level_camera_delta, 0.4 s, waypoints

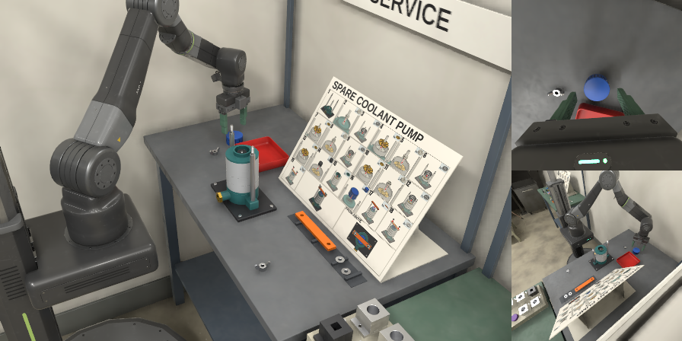R -71 809 1493, 0 100 0, 68 0 73, 76. Base. Camera 873, 0 55 83, 100 0 0

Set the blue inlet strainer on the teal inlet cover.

R500540500500500500500
